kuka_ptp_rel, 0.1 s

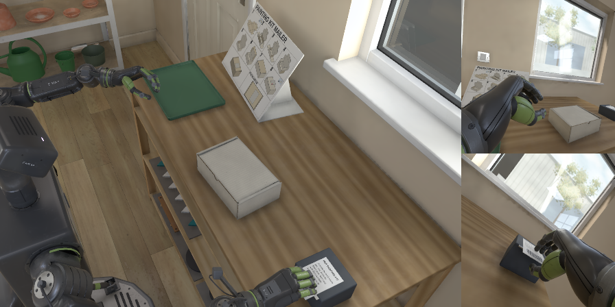R joints 123 89 -131 118 0 -30 91, 540 -407 880, 71 -2 -71, 71 -2 71, 31, tips 16 26 124, 21 71 125, 4 73 125, -12 73 122, -28 76 109. L joints 118 100 -106 117 -32 23 170, 443 315 1015, 40 -81 -43, -81 -10 -57, 18, tips 15 -30 124, 21 -63 126, 4 -63 126, -13 -64 122, -28 -66 109. Torso joints 227. Base. Camera 138 -763 1843, 34 62 -71, 88 -47 2

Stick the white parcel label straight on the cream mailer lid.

R: PTP_REL {A1 -0.10, A2 -0.21, A3 0.01, A4 -0.12, A5 -0.17, A6 -0.04, A7 0.29}
R: GRIP(24.8)
R: SET_middle({middle_x 0.0, middle_y -1.7, middle_z 0.2})
R: SET_little({little_x 0.0, little_y -1.2, little_z -0.1})
L: GRIP(17.8)
